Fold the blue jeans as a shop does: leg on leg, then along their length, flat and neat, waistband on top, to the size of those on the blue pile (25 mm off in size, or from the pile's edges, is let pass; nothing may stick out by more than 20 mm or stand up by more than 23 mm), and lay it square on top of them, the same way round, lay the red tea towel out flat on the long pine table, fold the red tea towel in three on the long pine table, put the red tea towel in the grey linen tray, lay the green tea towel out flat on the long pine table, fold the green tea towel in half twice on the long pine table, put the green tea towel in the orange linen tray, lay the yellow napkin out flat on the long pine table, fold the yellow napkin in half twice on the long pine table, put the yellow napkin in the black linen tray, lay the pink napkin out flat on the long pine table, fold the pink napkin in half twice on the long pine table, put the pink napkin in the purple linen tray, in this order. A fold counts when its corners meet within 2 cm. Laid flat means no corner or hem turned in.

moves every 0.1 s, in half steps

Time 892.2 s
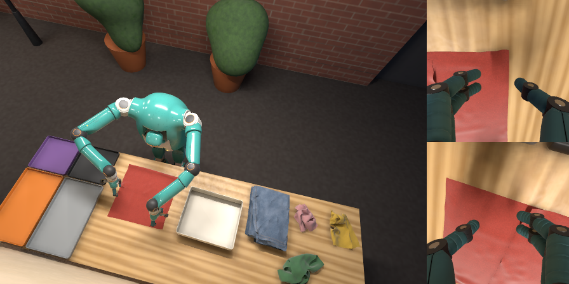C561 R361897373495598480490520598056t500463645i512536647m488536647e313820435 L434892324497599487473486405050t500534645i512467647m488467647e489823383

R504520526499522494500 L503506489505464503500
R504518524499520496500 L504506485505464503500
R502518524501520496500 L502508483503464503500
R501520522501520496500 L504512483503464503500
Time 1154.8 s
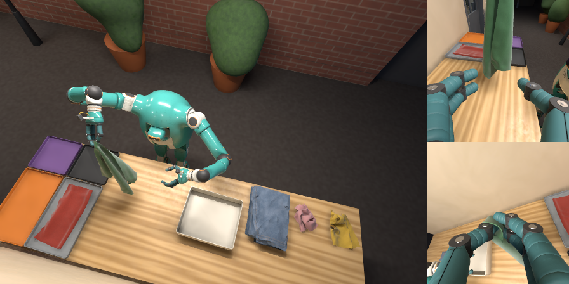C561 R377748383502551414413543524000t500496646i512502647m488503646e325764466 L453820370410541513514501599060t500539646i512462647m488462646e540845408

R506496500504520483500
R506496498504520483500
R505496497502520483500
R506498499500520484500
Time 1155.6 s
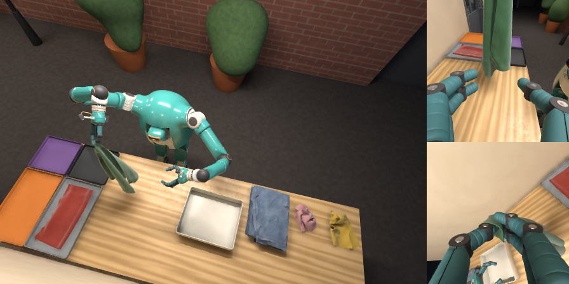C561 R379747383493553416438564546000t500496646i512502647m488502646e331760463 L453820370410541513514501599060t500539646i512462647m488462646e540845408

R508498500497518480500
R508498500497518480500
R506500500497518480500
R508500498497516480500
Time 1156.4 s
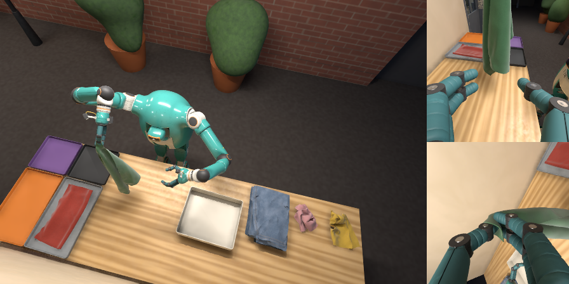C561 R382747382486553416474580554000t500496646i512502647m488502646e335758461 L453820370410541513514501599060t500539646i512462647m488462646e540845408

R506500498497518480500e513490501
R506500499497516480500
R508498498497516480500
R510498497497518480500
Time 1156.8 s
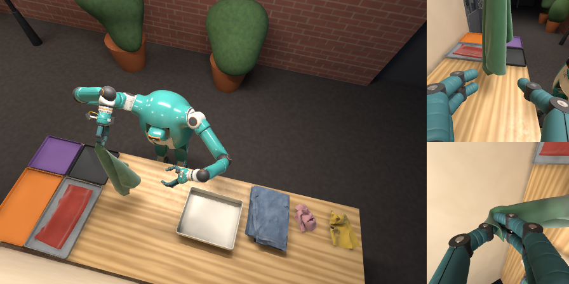C561 R384747382483553417493583555000t500496646i512502647m488502647e338757460 L453820370410541513514501599060t500539646i512462647m488462646e540845408

R510498498497518482500
R506500499498516484500
R506500499498512484500
R504500499497508488500
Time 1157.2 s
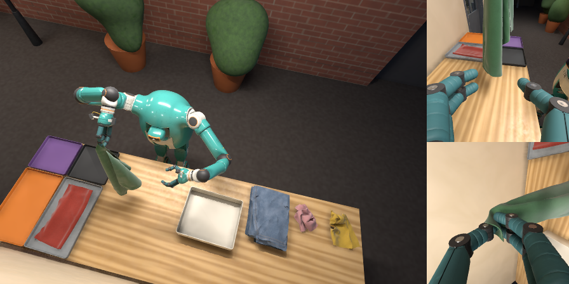C561 R385747381481554418509584553000t500496646i512502647m488502647e341756459 L453820370410541513514501599060t500539646i512462647m488462646e540845408

R502500500498506492500
hold
hold
hold
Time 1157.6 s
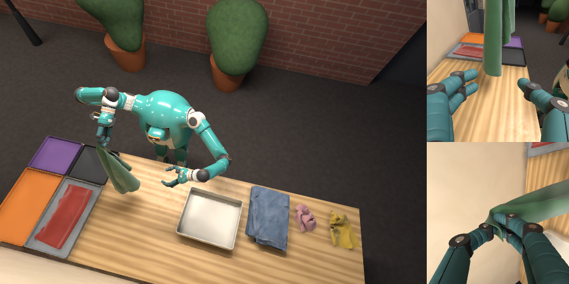C561 R385747381481554418512584553000t500496645i512502647m488502646e341755459 L453820370410541513514501599060t500539646i512462647m488462646e540845408

hold
hold
hold
hold
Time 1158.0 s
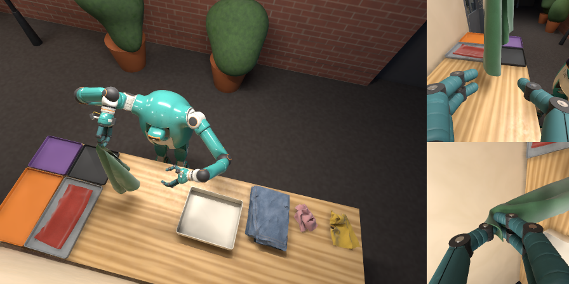C561 R385747381481554418512584553000t500496645i512502647m488502646e341755459 L453820370410541513514501599060t500539646i512462647m488462646e540845408

hold
hold
hold
hold
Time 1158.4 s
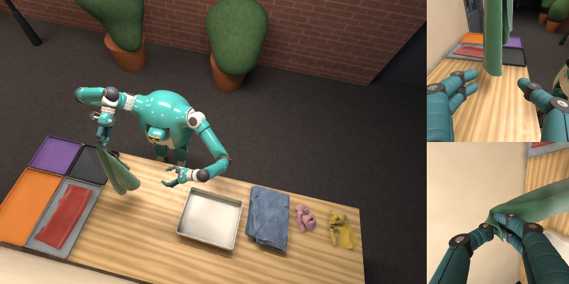C561 R385747381481554418512584553000t500496645i512502647m488502646e341755459 L453820370410541513514501599060t500539646i512462647m488462646e540845408

hold
hold
hold
hold
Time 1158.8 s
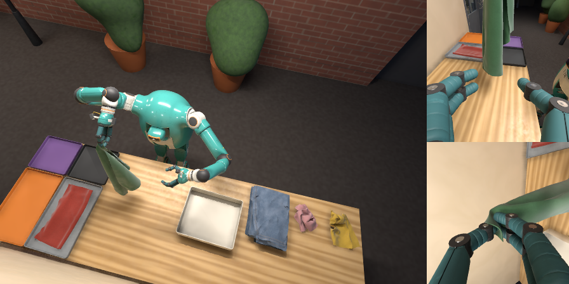C561 R385747381481554418512584553000t500496645i512502647m488502646e341755459 L453820370410541513514501599060t500539646i512462647m488462646e540845408

hold
hold
hold
hold
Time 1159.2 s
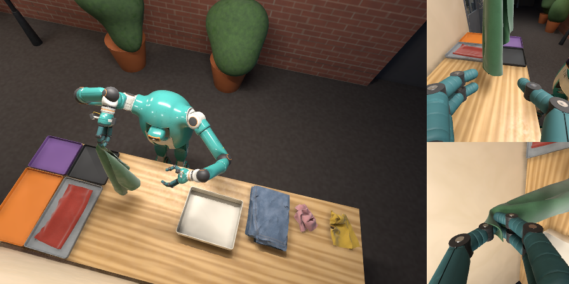C561 R385747381481554418512584553000t500496645i512502647m488502646e341755459 L453820370410541513514501599060t500539646i512462647m488462646e540845408

hold
hold
hold
hold
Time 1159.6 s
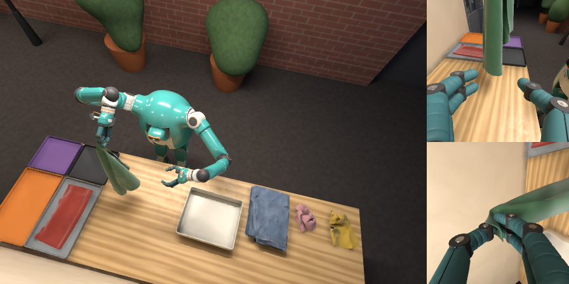C561 R385747381481554418512584553000t500496645i512502647m488502646e341755459 L453820370410541513514501599060t500539646i512462647m488462646e540845408

hold
hold
hold
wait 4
L487502505501502506500t500495500i500505500m500507500
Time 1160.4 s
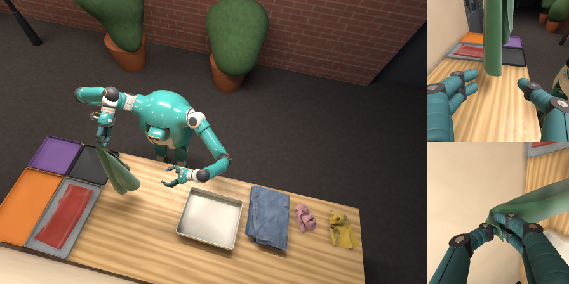C561 R385747381481554418512584553000t500496645i512502647m488502646e341755459 L453820370410541513514501599060t500539646i512462647m488462646e540845408

L472502513503502512500m500510500
L456506522504502517500t500495500i500505500m500505500
L442506530504502522500t500495500i500505500m500505500
L436508533505504526500t500495500i500505500
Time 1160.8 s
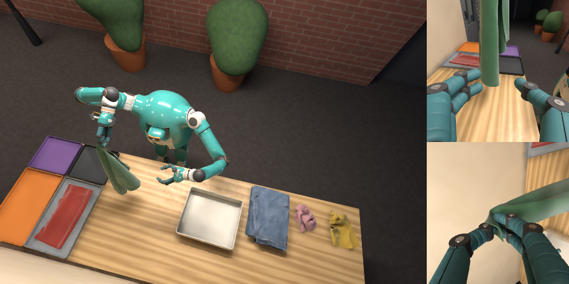C561 R385747381481554418512584553000t500496645i512502647m488502646e341755459 L444820374406529515516500599048t500533646i512468647m488469647e536852408

L436508533505504528500t500499500i500501500m500501500
L436508531505504526500t500493498i500505499m500505499
L437506529504504524500t500498500i500502500m500501500
L450506521503502520500t500495499i500504499m500503499
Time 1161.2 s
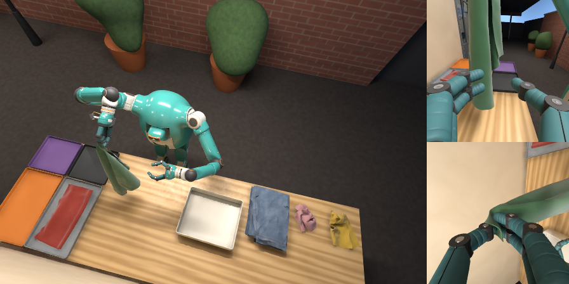C561 R385747381481554418512584553000t500496645i512502647m488502646e341755459 L430821381402510519519500598038t500527645i512472646m488473646e527864410

L467504515502502514500t500501501i500500501m500499501
L485502506502500508500
hold
Lt500501500
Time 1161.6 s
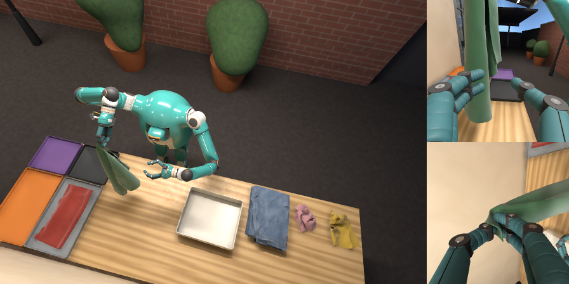C561 R385747381481554418512584553000t500496645i512502647m488502646e341755459 L425822383402503519519500598039t500528646i512472647m488472647e524868411

hold
hold
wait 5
L488500503500502500500t500495500i500506499m500506499
L474498505500506500500
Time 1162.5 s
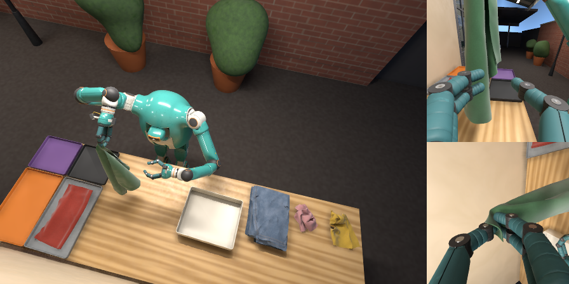C561 R385747381481554418512584553000t500496645i512502647m488502646e341755459 L424822383402503520520500598038t500528645i512473647m488473647e523868411

R500500500 L460496506500508500500t500495500i500506500m500506500
L449496509500510500500t500497499i500503499m500502499
L447494510500512500500t500491497i500507498m500507498
L448494507500512500500t500497499i500502499m500502499
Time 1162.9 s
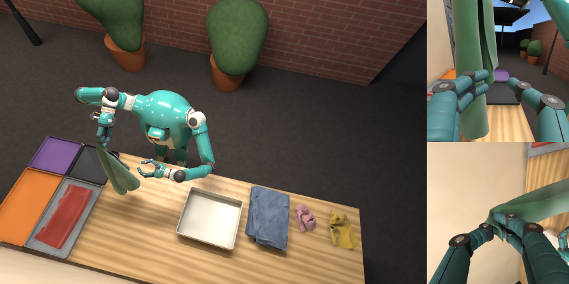C561 R385747381481554418512584553000t500496645i512502647m488502646e341755459 L414821385404503527527500596025t500521644i512479646m488479646e515867406

L449494509500512500500t500494498i500505499m500505499
L449492511500510500500t500504502i500498502m500498502
L459492509500508500500
L472494505500506500500i500497501m500497501
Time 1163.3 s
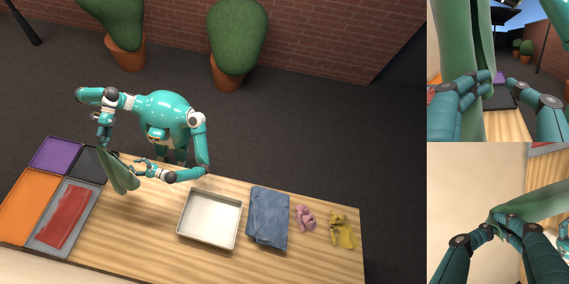C561 R385747381481554418512584553000t500496645i512502647m488502646e341755459 L404819387406503535535500594024t500521645i512480647m488480647e505864402

L486498504
hold
hold
hold
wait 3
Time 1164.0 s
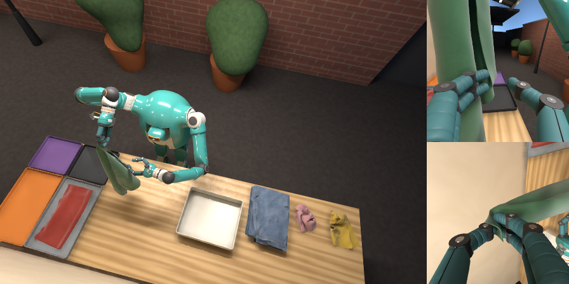C561 R385747381481554418512584553000t500496645i512502647m488502646e341755459 L402819388407503536536500593026t500522645i512479647m488479646e504864401

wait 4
L498498501502500499500
L498498499504500499500
L498498499506500499500
L498498501508500498500
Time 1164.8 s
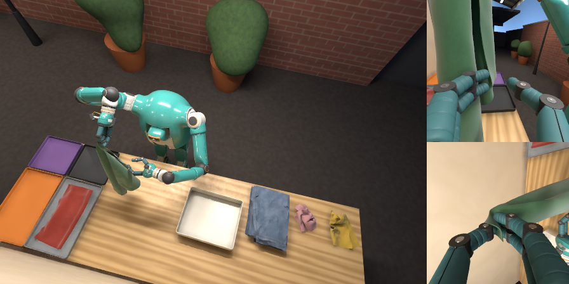C561 R385747381481554418512584553000t500496645i512502647m488502646e341755459 L402819387407503536536497593026t500522645i512479647m488479646e504864401

L496496501508500498500
L496496501508500498500
L494496500510500498500
L494498502510500497500
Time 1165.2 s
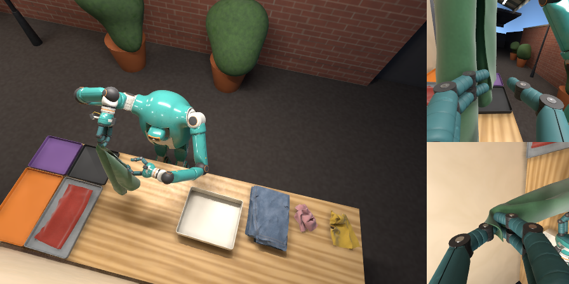C561 R385747381481554418512584553000t500496645i512502647m488502646e341755459 L401818387407502536536490593026t500522645i512479647m488479646e503863400

L492498502508500498500
L492500502510500497500
L492500502510500498500
L492500502510500497500
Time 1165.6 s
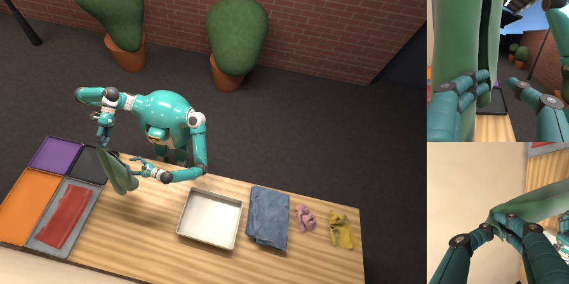C561 R385747381481554418512584553000t500496645i512502647m488502646e341755459 L399818388407501537536483592026t500522645i512479647m488479646e502863400

L492498502508500498500
L490498502506500499500
L488500503504500499500
L485502504
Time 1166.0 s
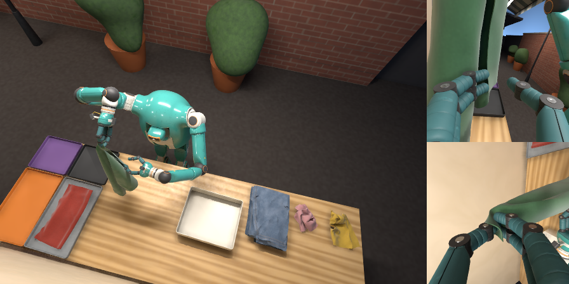C561 R385747381481554418512584553000t500496645i512502647m488502646e341755459 L397818389407501537536479591026t500522645i512479647m488479646e501862400

L481502507502500499500
L477500508
L479500507
L485500504
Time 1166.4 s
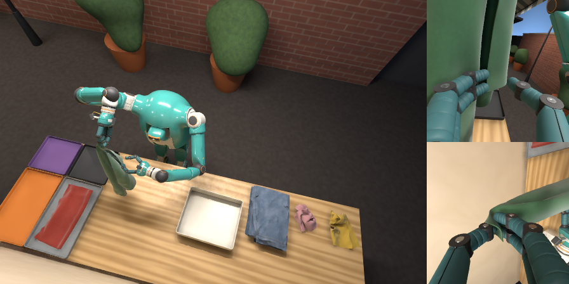C561 R385747381481554418512584553000t500496645i512502647m488502646e341755459 L392818390407501537536478591026t500522645i512479647m488479646e498862399

L492500502
L496500501
hold
hold
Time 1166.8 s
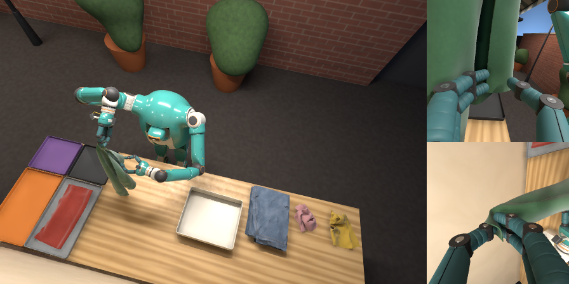C561 R385747381481554418512584553000t500496645i512502647m488502646e341755459 L391818390407500537536478591026t500522645i512479647m488479646e497862399

hold
hold
hold
hold
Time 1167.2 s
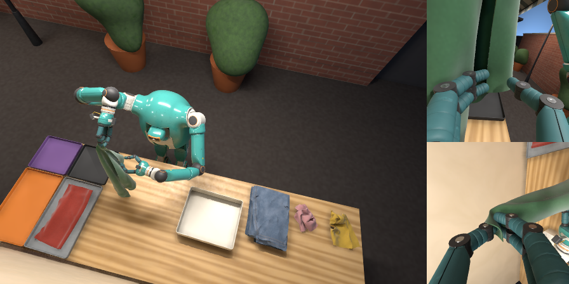C561 R385747381481554418512584553000t500496645i512502647m488502646e341755459 L391818390407500537536478591026t500522645i512479647m488479646e497862399

hold
hold
hold
hold
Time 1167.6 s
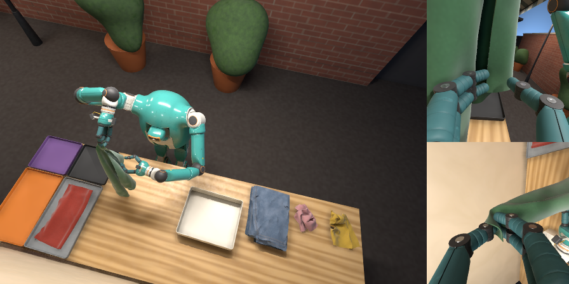C561 R385747381481554418512584553000t500496645i512502647m488502646e341755459 L391818390407500537536478591026t500522645i512479647m488479646e497862399

hold
hold
hold
hold
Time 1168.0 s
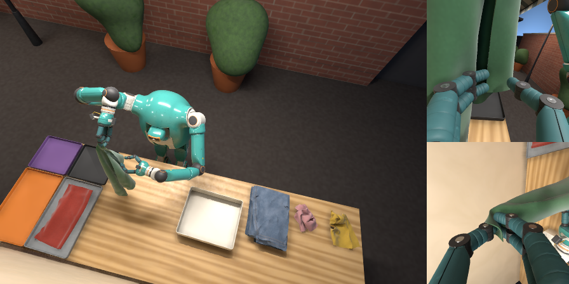C561 R385747381481554418512584553000t500496645i512502647m488502646e341755459 L391818390407500537536478591026t500522645i512479647m488479646e497862399

hold
hold
hold
hold
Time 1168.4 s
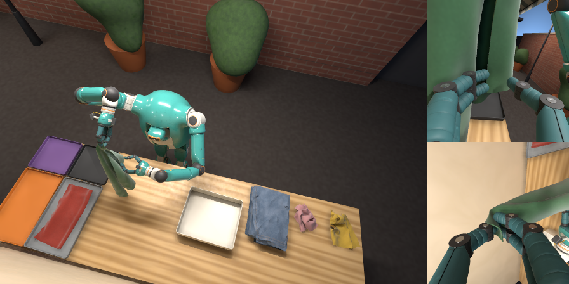C561 R385747381481554418512584553000t500496645i512502647m488502646e341755459 L391818390407500537536478591026t500522645i512479647m488479646e497862399

hold
hold
hold
hold
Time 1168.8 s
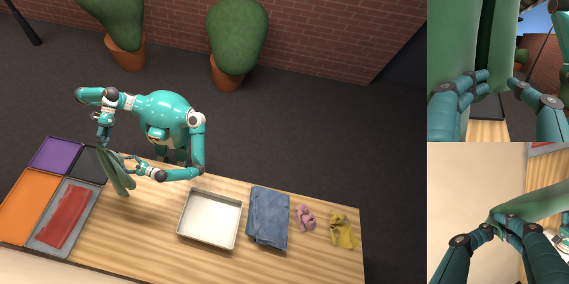C561 R385747381481554418512584553000t500496645i512502647m488502646e341755459 L391818390407500537536478591026t500522645i512479647m488479646e497862399

hold
hold
hold
hold
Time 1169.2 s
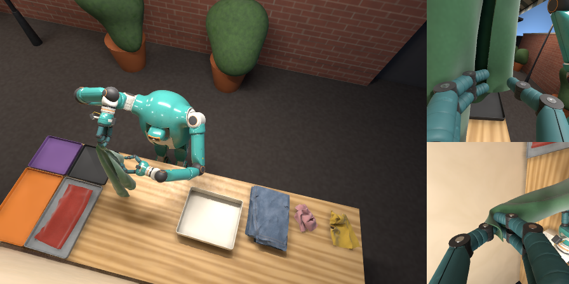C561 R385747381481554418512584553000t500496645i512502647m488502646e341755459 L391818390407500537536478591026t500522645i512479647m488479646e497862399

hold
hold
hold
hold
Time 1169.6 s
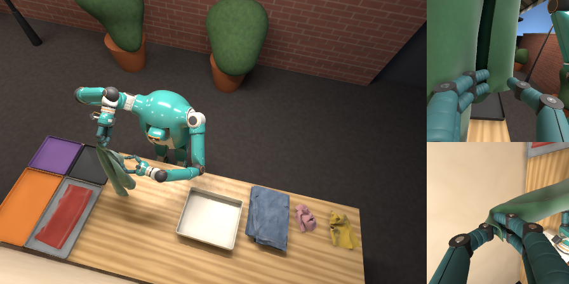C561 R385747381481554418512584553000t500496645i512502647m488502646e341755459 L391818390407500537536478591026t500522645i512479647m488479646e497862399

hold
hold
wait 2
L500500500500498500500t500503500i500497500m500497500
L500498502500496500500t500507500i500493500m500493500
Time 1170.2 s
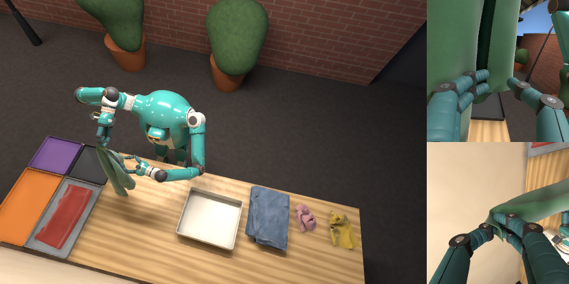C561 R385747381481554418512584553000t500496645i512502647m488502646e341755459 L391818390407500536535478591027t500523646i512479647m488479646e498862399

L499498504500494500500t500506500
L499500504500492498500
L500500502499488496500
L501500504499486496500
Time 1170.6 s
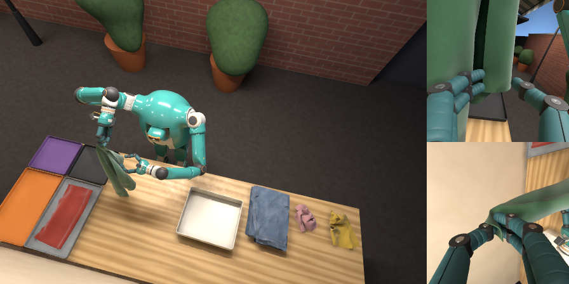C561 R385747381481554418512584553000t500496645i512502647m488502646e341755459 L391817391405502530529478593039t500529646i512472647m488472647e500862399

L499500504500486498500
L499500504500486498500
L501498504499486496500
L501498504499486496500
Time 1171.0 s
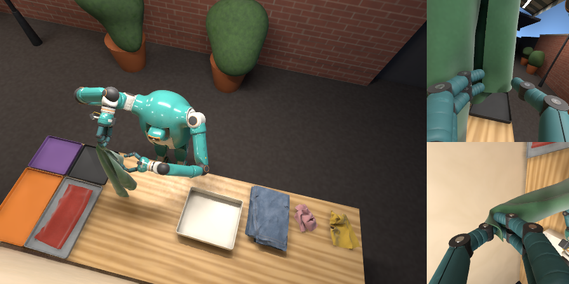C561 R385747381481554418512584553000t500496645i512502647m488502646e341755459 L391817391402504520518478596040t500529646i512472647m488472647e505860399

L499500502500486498500
L499500502500486498500
L499498502499486496500
L497498503499486496500
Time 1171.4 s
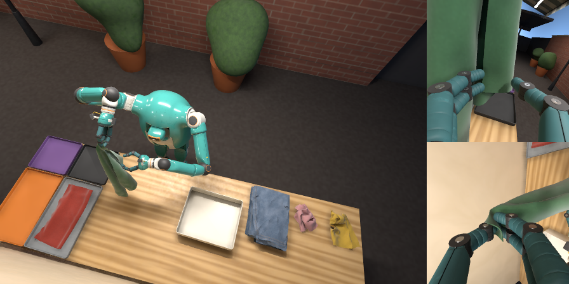C561 R385747381481554418512584553000t500496645i512502647m488502646e341755459 L391817392401507509508478597040t500529646i512472647m488472647e508858399

L497500503499488496500e508488490
L497500503499488498500e506490490
L496500501499486498500e500494494
L497496503499486496500
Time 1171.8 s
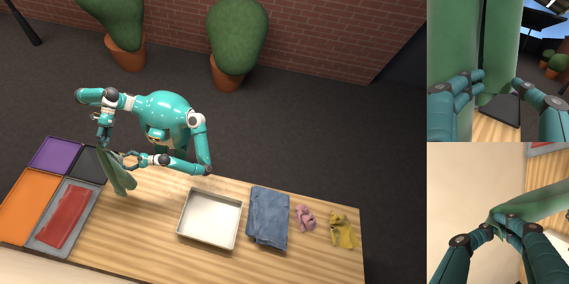C561 R385747381481554418512584553000t500496645i512502647m488502646e341756458 L390817392400509499497478598040t500529646i512472647m488472647e509856397

L497498505499486496500
L497500503499486496500
L496500501499486496500
L496500501499486498500
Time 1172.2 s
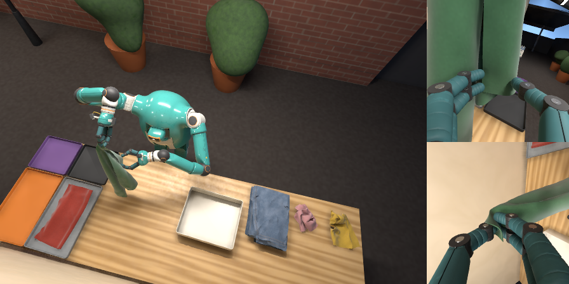C561 R385747381481554418512584553000t500496645i512502647m488502646e341756459 L389817392401512489487479597040t500529646i512472647m488472647e506856396

L496500501499488498500
L499500502500490498500
L498500500500492498500
L498500501499494498500
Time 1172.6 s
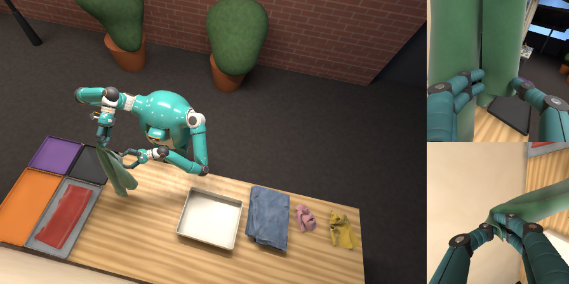C561 R385747381481554418512584553000t500496645i512502647m488502646e341756459 L389817392403513481479480596040t500529646i512472647m488472647e503857396

hold
L500500500
hold
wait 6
L502504501500502500500
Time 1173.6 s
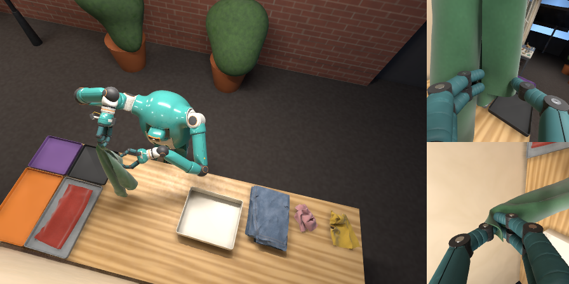C561 R385747381481554418512584553000t500496645i512502647m488502646e341756459 L389817392403513480477480595040t500529646i512472647m488472647e503857396

L503508503499504502500
L505514503497506503500
L507518502497508503500
L507518502497508503500
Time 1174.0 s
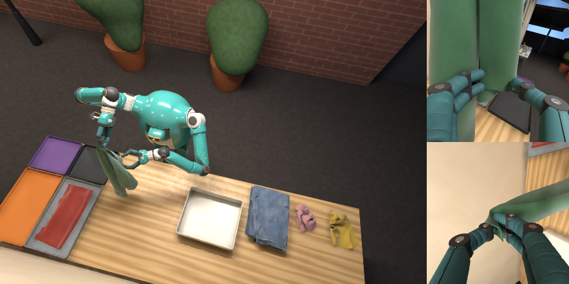C561 R385747381481554418512584553000t500496645i512502647m488502646e341756458 L390820393402511484482482597040t500529646i512472647m488472647e506859398

L505520503497508503500
L502522501496508501500
L502524500496506501500
L500528500498504500500
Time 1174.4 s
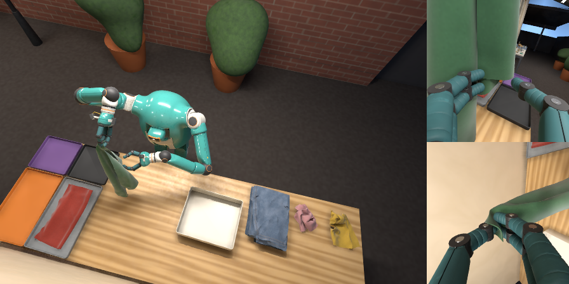C561 R385747381481554418512584553000t500496645i512502647m488502646e341756459 L390824393401509489487484598040t500529646i512472647m488472647e510861400

L498530499
L495524497
L492518494
L491510490
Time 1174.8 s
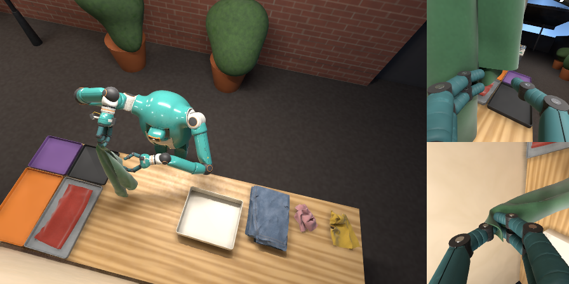C561 R385747381481554418512584553000t500496645i512502647m488502646e341756459 L389830393401509489488484598040t500529646i512472647m488472647e511864402

L491504490
hold
hold
hold
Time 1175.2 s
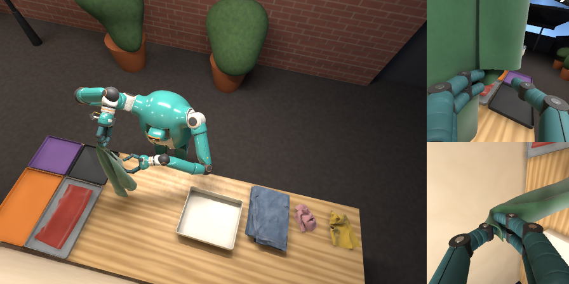C561 R385747381481554418512584553000t500496645i512502647m488502646e341756459 L388830391401509489488484598040t500529646i512472647m488472647e510863401

hold
hold
hold
hold
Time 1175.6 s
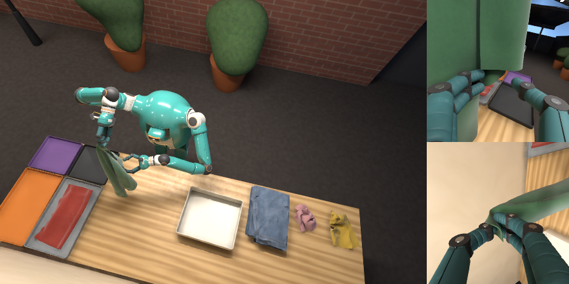C561 R385747381481554418512584553000t500496645i512502647m488502646e341756459 L388830391401509489488484598040t500529646i512472647m488472647e510863401

hold
hold
hold
hold
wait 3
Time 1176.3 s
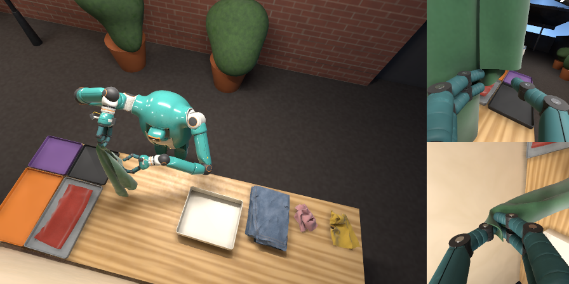C561 R385747381481554418512584553000t500496645i512502647m488502646e341756458 L388830391401509489488484598040t500529646i512472647m488472647e510863401

L498500499500502502500
L494500500499502502500
L490500501498504500500
L486498502498506500500
